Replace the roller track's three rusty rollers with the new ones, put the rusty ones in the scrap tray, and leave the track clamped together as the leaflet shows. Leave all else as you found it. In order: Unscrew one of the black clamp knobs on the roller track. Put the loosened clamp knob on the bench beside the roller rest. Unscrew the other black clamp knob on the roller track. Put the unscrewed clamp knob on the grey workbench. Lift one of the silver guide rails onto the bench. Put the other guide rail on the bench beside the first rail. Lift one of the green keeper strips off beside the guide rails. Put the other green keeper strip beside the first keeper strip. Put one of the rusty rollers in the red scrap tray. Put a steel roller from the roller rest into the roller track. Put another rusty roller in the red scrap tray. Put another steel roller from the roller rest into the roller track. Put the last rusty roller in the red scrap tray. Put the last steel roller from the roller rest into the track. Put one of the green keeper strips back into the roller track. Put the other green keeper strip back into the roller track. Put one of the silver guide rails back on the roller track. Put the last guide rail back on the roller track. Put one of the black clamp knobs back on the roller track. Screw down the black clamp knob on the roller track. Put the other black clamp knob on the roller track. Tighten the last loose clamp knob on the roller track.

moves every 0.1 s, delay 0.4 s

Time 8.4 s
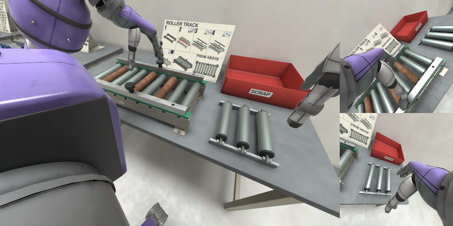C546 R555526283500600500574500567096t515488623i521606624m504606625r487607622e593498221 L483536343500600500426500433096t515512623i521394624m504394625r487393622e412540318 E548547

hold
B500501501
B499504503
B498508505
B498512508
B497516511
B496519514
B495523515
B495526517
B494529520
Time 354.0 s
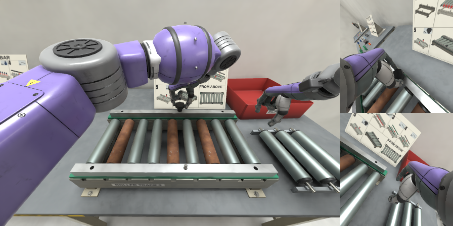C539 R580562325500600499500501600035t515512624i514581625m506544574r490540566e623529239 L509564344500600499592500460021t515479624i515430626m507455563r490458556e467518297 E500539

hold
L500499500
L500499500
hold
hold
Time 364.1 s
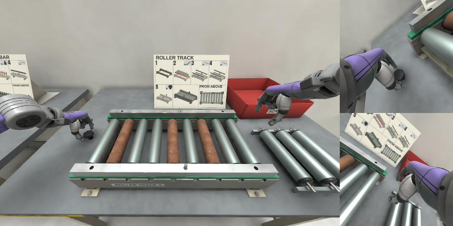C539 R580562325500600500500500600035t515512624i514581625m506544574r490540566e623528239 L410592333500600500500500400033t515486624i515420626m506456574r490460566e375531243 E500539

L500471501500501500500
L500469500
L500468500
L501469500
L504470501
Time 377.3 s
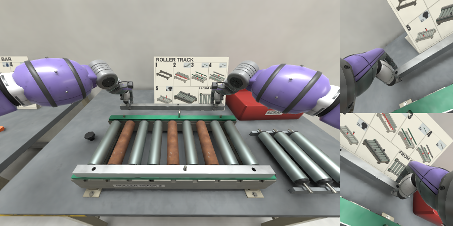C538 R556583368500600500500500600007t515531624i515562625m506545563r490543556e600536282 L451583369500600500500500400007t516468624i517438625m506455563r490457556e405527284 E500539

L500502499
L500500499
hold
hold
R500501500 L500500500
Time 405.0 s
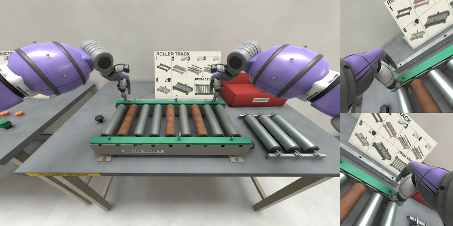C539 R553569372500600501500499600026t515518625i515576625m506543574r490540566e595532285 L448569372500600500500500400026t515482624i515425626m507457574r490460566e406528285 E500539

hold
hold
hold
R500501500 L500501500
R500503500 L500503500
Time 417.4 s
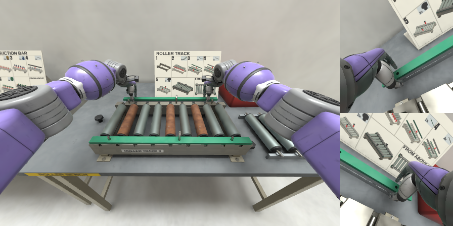C539 R553586394500600500500500600026t515519625i515575626m506544571r490541563e570538297 L448586394500600500501500400026t515482624i515424626m506457572r490460564e431536297 E500539

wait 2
R500497500e503502501 L500497500
R500494500 L500494500
R500489500 L500489500
R500482500 L500483500
R500481499 L500481499
R500476499 L500476499
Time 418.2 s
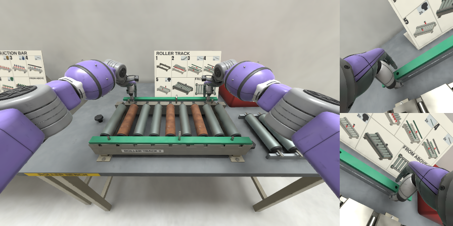C539 R553585394500600500500500600026t515519625i515575626m506544574r490540566e570538297 L448585394500600500501500400027t515482624i515424626m506456574r490460566e430536297 E500539

R500471497 L500470498
R500469494 L500468495
R500473484 L500472485
R500481475 L500480475e467489487
R501491468 L500490469
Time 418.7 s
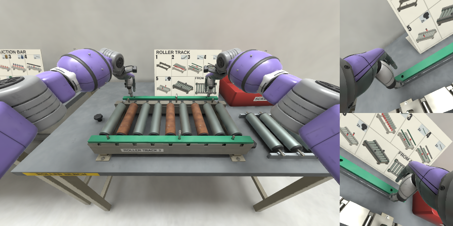C539 R551577391500600500500500600026t515519625i515575626m506544574r490540566e568535294 L446578391500600500500500400027t515482624i515424626m506456574r490460566e427533294 E500539

R500498465 L500498466
R500502464 L500501464
R500502465 L500501465
R500501465 L500501465
R500501465 L500502464e476498481
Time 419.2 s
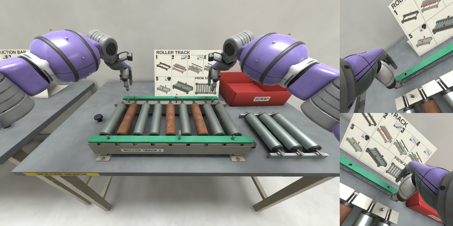C539 R551565381500600501501499600026t515519625i515575626m506544574r490540566e581531288 L446565382499600501500501400027t515482624i515424626m506456574r490460566e414527289 E500539

R500501465 L500501465
R500501465 L500501465
R500500465 L500501464
R500501466 L500501464
R500501465 L500501464
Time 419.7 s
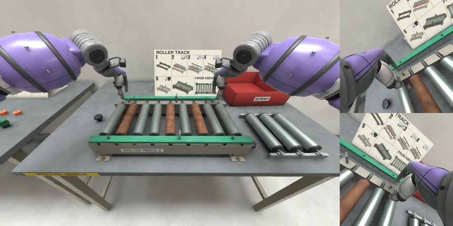C539 R551566361500600501501499600026t515519625i515575626m506544574r490540566e596533278 L446565362499600501500501400027t515482624i515424626m506456574r490460566e398528279 E500539

R500501464 L500501464e485498481
R500501465 L500501465
R500501465 L500501464
R500501465 L500501464
R499500465 L500500466
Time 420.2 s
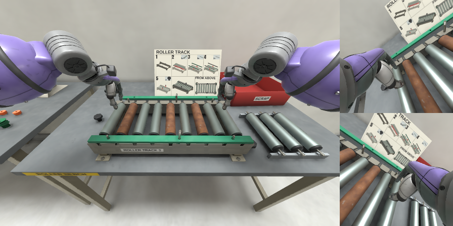C539 R551565342500600501501499600026t515519625i515575626m506544574r490540566e606533268 L445565342499600501500501400027t515482624i515424626m506456574r490460566e388528268 E500539

R499501466 L500501466
R500503467 L501503467
R500508473 L501508474
R500514480 L500514480
R500517489 L499517488
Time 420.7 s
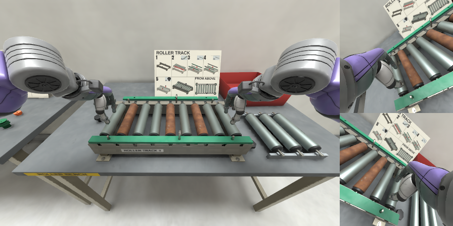C539 R550566323500600501501499600026t515519625i515575626m506544574r490540566e613533258 L445566323500600501500501400027t515482624i515424626m506456574r490460566e381529259 E500539

R500515496 L500515495
R501512498 L500512499
R500508500 L500508500
R500504500 L500504500
hold
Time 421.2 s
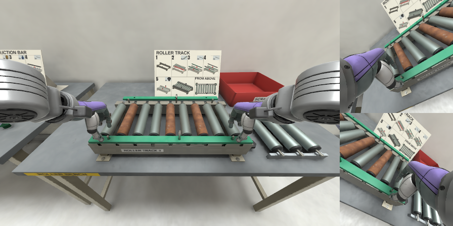C539 R550572310500600501500499600026t515519625i515575626m506544574r490540566e617535250 L445571310499600501500501400027t515482624i515424626m506456574r490460566e378531251 E500539

R500500500
hold
L500500500
hold
R500501500 L500502500
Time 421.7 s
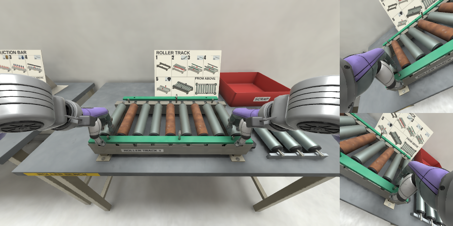C539 R550576309500600500500500600026t515519625i515575626m506544574r490540566e617536249 L445575310500600500500500400027t515482624i515424626m506456574r490460566e377533251 E500539

R500503500 L500503500e499497499
R500504500 L500504500
R500505500 L500504500
R499505500 L500506499
R499505500 L500506499
R500505500 L500505500
R500504500 L500504501
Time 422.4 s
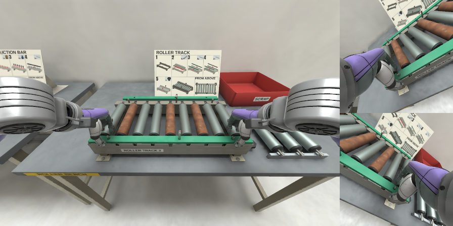C539 R550577309500600500500500600026t515519625i515575626m506544574r490540566e617536249 L445576310500600500500500400027t515482624i515424626m506456574r490460566e377532251 E500539

R500503500
L500501500
hold
hold
Rt500506500i500494500 Lt500495500i500506500
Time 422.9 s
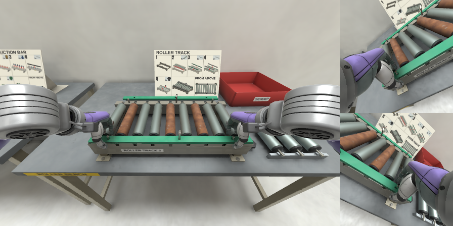C539 R550579309500600500500500600026t515519625i515575626m506544574r490540566e617537249 L445579310499600500500500400027t515482624i515424626m506456574r490460566e377533251 E500539

hold
Ri500494500 Lt500495500i500506500
Rt500505500i500494500 Lt500495500i500506500
Rt500505500i500494500 Lt500496500i500506500
Ri500494500 Lt500496500i500506500
Lt500495500i500507500
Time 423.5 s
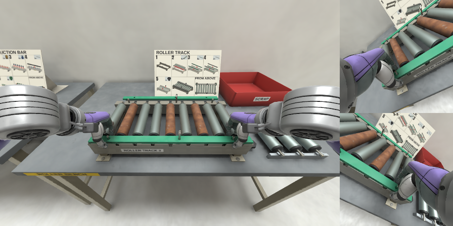C539 R550579309500600500500500600019t515523625i515571626m506544574r490540566e617537249 L445579310500600500500500400021t515478625i515429626m506456574r490460566e377533251 E500539

Rt500506498i501492498m500500499 Lt500495500i500502499
Rt500508498i501492497m500500497r500501498 Lt500499500i500505499
Rt500510498i501490497r500500497 Lt500493498i501511497m500500499r500500499
Rt500511498i501490498m500500497 Lt501486496i502517495m500500497r500500497
Rt501512497i502489497m500500497r500500497 Lt501482494i503520493
